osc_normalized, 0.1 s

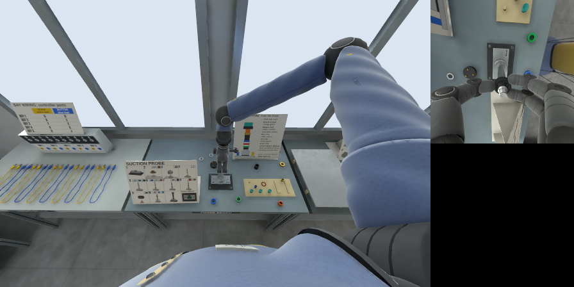R 599 -128 205, -4 3 -100, -98 17 4, 21, tips 0 -24 158, 15 19 160, -15 20 160. Base. Head -9 48. Camera 136 -19 946, 66 -10 -75, -16 -99 0

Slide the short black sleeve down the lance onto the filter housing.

[0.001, -0.006, -0.074, 0.000, 0.000, 0.000, 0.92, 0.000, 0.000, 0.000, 0.000, 0.000, 0.000, 0.000, 0.000, 0.000, 0.000, 0.000, 0.000, 0.000, 0.000]
